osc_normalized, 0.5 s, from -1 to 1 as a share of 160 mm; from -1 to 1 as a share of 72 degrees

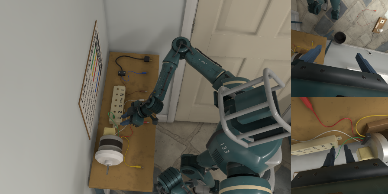R 530 -157 71, 67 0 -74, 0 100 0, 29. L 336 247 260, 0 0 -100, 0 100 0, 110. Base. Camera 406 554 1405, 2 -54 -84, -100 -6 2

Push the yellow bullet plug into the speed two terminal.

[-0.211, 0.436, 0.023, -0.002, 0.274, 0.000, 0.48, 0.000, 0.000, 0.000, 0.000, 0.000, 0.000, -1.00, 0.000, 0.000, 0.000]
